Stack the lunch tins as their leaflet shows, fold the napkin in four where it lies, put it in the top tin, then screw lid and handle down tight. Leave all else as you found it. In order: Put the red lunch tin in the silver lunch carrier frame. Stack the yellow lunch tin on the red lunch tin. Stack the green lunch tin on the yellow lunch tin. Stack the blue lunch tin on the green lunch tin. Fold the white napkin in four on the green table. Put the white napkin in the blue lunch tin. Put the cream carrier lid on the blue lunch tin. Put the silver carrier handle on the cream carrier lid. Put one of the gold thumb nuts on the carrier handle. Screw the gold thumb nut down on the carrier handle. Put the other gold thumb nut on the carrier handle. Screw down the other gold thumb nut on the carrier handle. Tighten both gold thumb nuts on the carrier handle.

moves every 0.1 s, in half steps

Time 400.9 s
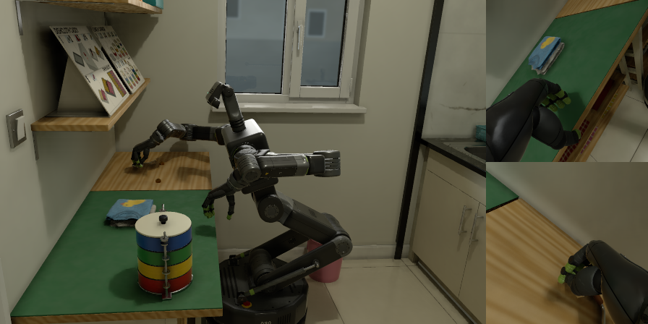C518 R381665723486599499401486490000t513554619i521541620m502558628r489542618l472549609e431641802 L486660584499600501593502463050t515485625i521421626m504420625r487421622l473418609e579615600

R497532494499506488500
R498524496499506490500t506513493i499498499m503479488r498509505
R498514500t504506497i499501500m503481489r498510505
R500506500t504509495r498511506
Rt507512494i499498499m500479488
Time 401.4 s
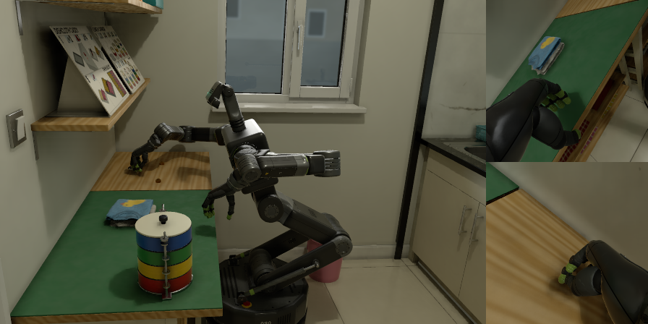C518 R381670722492600500401492493000t511552619i520541620m510560628r488547621l472549609e429643799 L486660584499600501593502463050t515485625i521421626m504420625r487421622l473418609e579615600

Rt509517491i500497499m496474484r498507503
Rt510516492i500498499m497477487r499500500
Rt510513494i500501501m501479489r500501501
R502500502500500498500t510517491i499499499m500478488
R502504502t511520488i499496498r500502501
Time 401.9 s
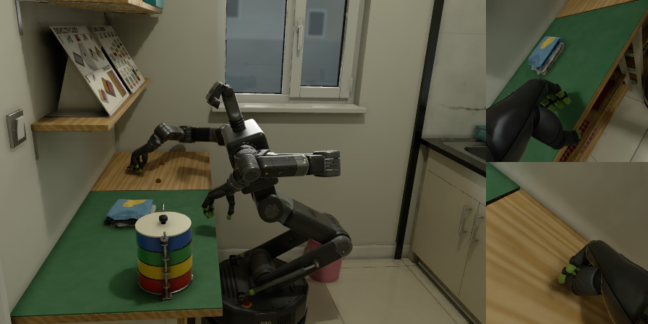C518 R381670722492600499401492493000t511553619i520541620m503560628r488545621l472549609e429643799 L486660584499600501593502463050t515485625i521421626m504420625r487421622l473418609e579615600

R502508500t508520488r499504502
R502508500t507513493i501499500m500479489r498506503
R502508500t510514493m499478488
R500508500t510517491i500498499m498476487r499505503
R500508500t510520488i500496497m496473484r499502501
